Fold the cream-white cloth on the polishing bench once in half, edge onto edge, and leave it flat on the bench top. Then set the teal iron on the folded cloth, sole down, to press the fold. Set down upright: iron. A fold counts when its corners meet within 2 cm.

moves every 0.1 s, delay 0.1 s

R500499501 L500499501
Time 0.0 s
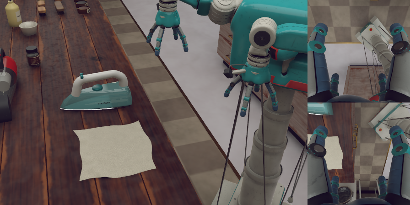C534 R510634534500600500588500452126t500427623i572500623m500572623r428500623e494594604 L570649468500600500413500549126t500573623i573500623m500427623r427500623e640596450

Ri502500499r498500499
Ri509500496r491500496
Ri512500494r488500494
Ri520500487r480500487
hold
Ri511500492r489500492
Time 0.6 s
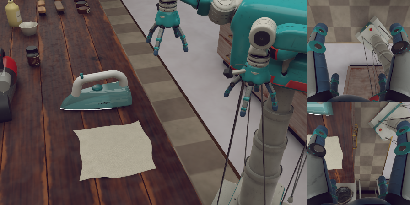C534 R510634534500600500588500452126t500427623i585500617m500572623r415500617e494594604 L570649468500600500413500549126t500573623i573500623m500427623r427500623e640597450

Ri505500496r495500496
Ri502500498r498500498
hold
R500499500i502500498r498500498
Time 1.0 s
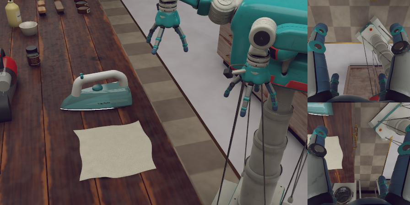C534 R510634534500600500588500452126t500427623i594500610m500572623r406500610e494594604 L570649468500600500413500549126t500573623i573500623m500427623r427500623e640597450

R498499496499499499500
R495500490499496497500
R490501484498494496500
R485503477497492495500i503500497r497500497e494505485
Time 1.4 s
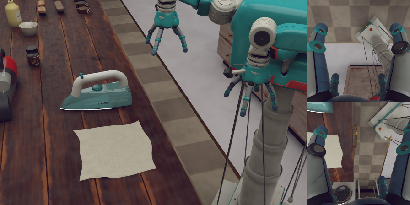C534 R509634531503600499590497456126t500427623i594500610m500572623r406500610e492596600 L570649469500600500413500549126t500573623i573500623m500427623r427500623e640596450

R481506472496491494500e494504481
R478508468496489494500e492508476 L501498500
R475512465496488495500e492510472
R472516463496487496500e493510468
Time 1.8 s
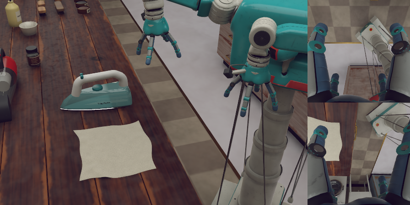C534 R500637518512599495594487470126t500427623i594500610m500572623r406500610e489599590 L570649468500600500413500549126t500573623i573500623m500427623r427500623e641596450

R470519463497486498500e495508467
R469521465497485501500e497505465
R469522468498485503500e499505465
R469521471499486504500e501504465
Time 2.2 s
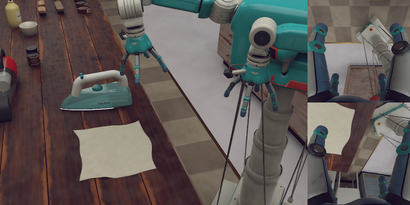C534 R487646502516599494598484492126t500427623i594500610m500572623r406500610e487602575 L570649468500600500413500549126t500573623i573500623m500427623r427500623e641596450

R470519474500486506500e503502466
R472516479500487507500e504500470
R474512483501488507500e506498474
R477508487501490507500e506497478
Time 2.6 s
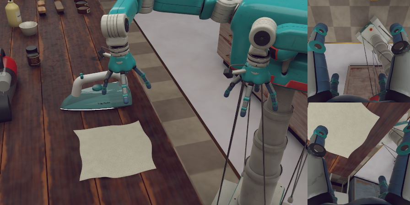C534 R473655491509600497599491512126t500427623i594500610m500572623r406500610e489603561 L570649468500600500413500549126t500573623i573500623m500427623r427500623e641596450

R482504491501492507500e505497484
R487502495501494506500
R492500497501496503500
hold
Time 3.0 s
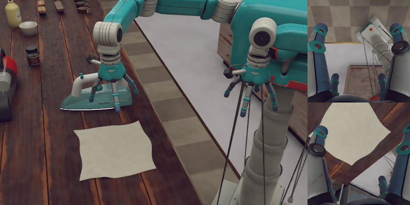C534 R466657487501600500598499522126t500427623i594500610m500572623r406500610e490602556 L570649468500600500413500549126t500573623i573500623m500427623r427500623e641597450

R500499500500500501500
hold
hold
hold
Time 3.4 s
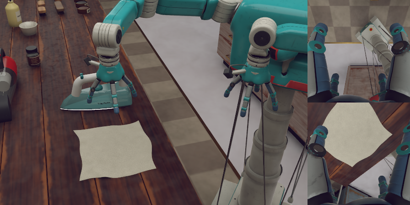C534 R465657487500600500597500523126t500427623i594500610m500572623r406500610e491602555 L570649468500600500413500549126t500573623i573500623m500427623r427500623e641596450

hold
R501498502
R501497502
hold
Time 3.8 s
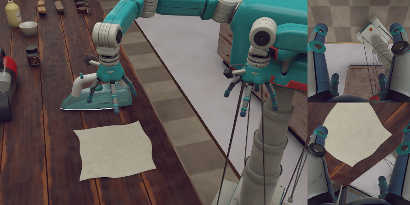C534 R465657487500600500597500523126t500427623i594500610m500572623r406500610e491602555 L570649468500600500413500549126t500573623i573500623m500427623r427500623e641596450

hold
hold
R501499501 L501500501
R501504501e499507501 L501504501e500506500
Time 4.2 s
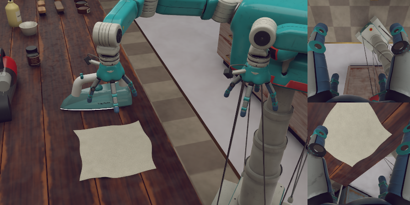C534 R465656487500600500597500523126t500427623i594500610m500572623r406500610e491602555 L570649468500600500413500549126t500573623i573500623m500427623r427500623e641597450

R500511501e499516501 L501510501e500513499
R500517501e498523501 L500517501e499520499
R500521501e498525501 L500522501e499522499
R501522501e499525501 L500523501e500523499
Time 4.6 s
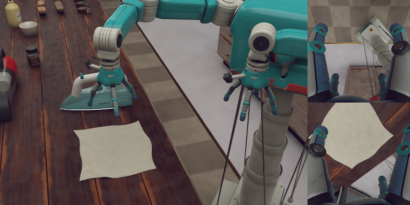C534 R465663487500600500597500523126t500427623i594500610m500572623r406500610e490611555 L570655468500600500413500549126t500573623i573500623m500427623r427500623e640604449

R501521501e499525501 L501521501e500523499
R501521501e499526501 L501520501e500524499
R500522501e498526500 L501521501e499524498
R500517501e499521500 L500518501e499520499
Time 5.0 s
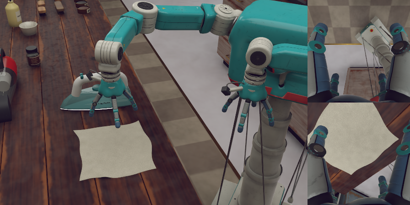C534 R466672487500600500597500523126t500427623i594500610m500572623r406500610e490619555 L570665468500600500413500549126t500573623i573500623m500427623r427500623e640612449

R501517501e499521500 L500518501e499520499
R501520501e499525500 L501520501e500523498
R500521500e498526500 L501520501e500524498
R500520500e498525500 L500520500e499523498
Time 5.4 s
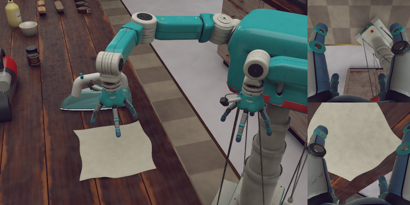C534 R465682487500600500597500523126t500427623i594500610m500572623r406500610e489632556 L570675468500600500413500549126t500573623i573500623m500427623r427500623e640624448

R501517501e498522501 L500517501e499519499
R501516501e498522501 L501516502e499519499
R501512501e498522500 L501514501e499519499
R500507501e499516501 L500508500e499513499
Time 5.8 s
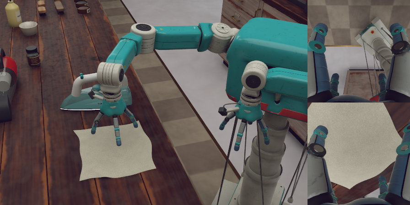C534 R465691487500600500597500523126t500427623i594500610m500572623r406500610e488642556 L570683469500600500413500549126t500573623i573500623m500427623r427500623e640633447

Re499507501 Le501506499
L501498502
hold
hold
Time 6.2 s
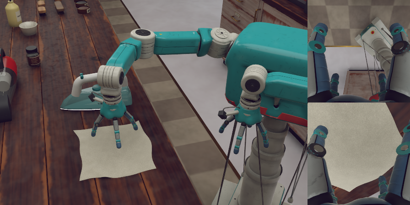C534 R465692487500600500597500523126t500427623i594500610m500572623r406500610e488644556 L570684469499600500413500549126t500573623i573500623m500427623r427500623e640634447

R499508499 Lt500497500i497500500m500503500r503500500
R497515497 Lt500489500i489500500m500511500r511500500
R496517497 Lt500488500i488500500m500512500r512500500
R497516498 Lt500490500i489500500m500511500r511500500
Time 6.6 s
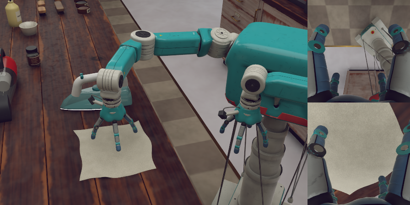C534 R464696486500600500597500523126t500427623i594500610m500572623r406500610e488646554 L570684468500600500413500549117t500565624i565500624m500435624r435500624e640634447

R499513500 Lt500493500i489500500m500511500r511500500
R500511500 Lt500495500i489500500m500511500r511500500
R501511500 Lt500495500i489500500m500511500r511500500
R501511500 Lt500494500i489500500m500511500r511500500
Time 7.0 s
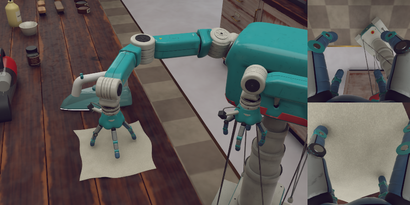C534 R464702485500600500597500523126t500427623i594500610m500573623r406500610e488649554 L570684469500600500413500549094t500556624i552500623m500448623r448500623e640634447

R501514501 Lt500493500i489500500m500511500r511500500
R501518501 Lt500492500i488500500m500512500r512500500
Lt500491500i488500500m500512500r512500500
R500518501t500502501m500498501 Lt500492500i488500500m500512500r512500500
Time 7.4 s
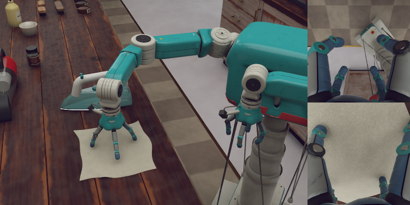C534 R464702485500600499597501523126t500426622i594500610m500574622r406500610e488649554 L571684469499600500413500549072t500547624i539500624m500461624r461500624e640634447

Lt500489500i494500500m500506500r506500500
Rt500503501m500497502 Lt500488500i494500500m500506500r506500500
Lt500487500i496500500m500504500r504500500
Rt500503502m500496503 Lt500496499i492500498m500508498r508500498
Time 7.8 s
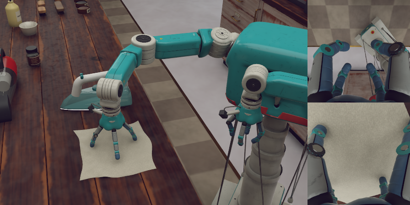C534 R464702485499600499597501523126t500426622i594500610m500575622r406500610e488649554 L571684469499600500413500549049t500533624i529500624m500471624r471500624e640634447

Rt500503502 L497499498t500490497i483500494m500517494r517500494
Rm500495503 L496499498t500498500i500500499m500500499r500500499
Rt500504501 Li505500502m500495502r495500502
Rm500495502 Li508500503m500492503r492500503
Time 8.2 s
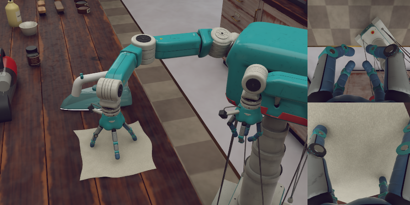C534 R464702485500600499597501523126t500426623i594500610m500575623r406500610e488649554 L570684469499600500413500549033t500526623i521500621m500479621r479500621e639634447

Rt500504502m500494502
hold
R501515500
R502508499501500499500t500505502m500493503
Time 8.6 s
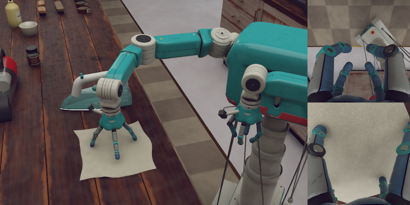C534 R464702485500600499597501523126t500426623i594500610m500574622r406500610e488649554 L570684469499600500413500549040t500527623i526500623m500474623r474500623e639634447

R507502494501501499500
R514502487501503500500t500506502
R521503482500504500500
R523503480500505500500
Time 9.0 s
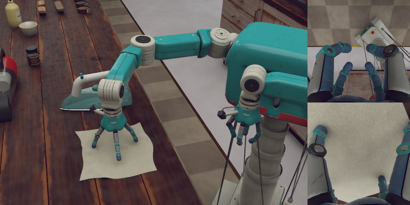C534 R467702482500600500598500520126t500428623i594500610m500571624r406500610e489649550 L570684468500600500413500549040t500527623i526500623m500474623r474500623e639634447

R523503480500505500500
R523504479500505500500m500497501
R523504479500505500500m500498501
R522504480501505500500t500503501m500499500
